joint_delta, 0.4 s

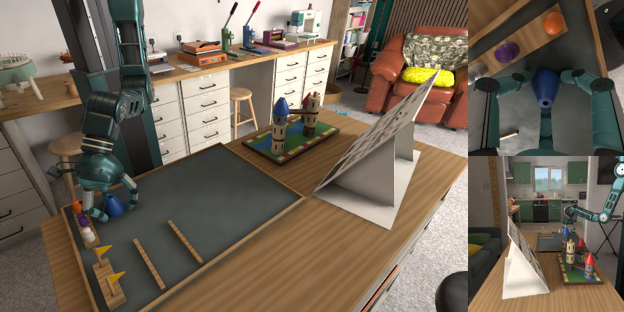R joints 51 10 98 -17 -72 -155, 323 -343 23, 0 0 -100, -25 97 0, 52, tips 0 -34 152, 30 17 152, -30 17 152. Torso joints 720. Base. Camera 829 -546 470, -47 68 -56, 83 56 -2

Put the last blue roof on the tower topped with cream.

R500500499500501500478t500505500i495497500m506497499
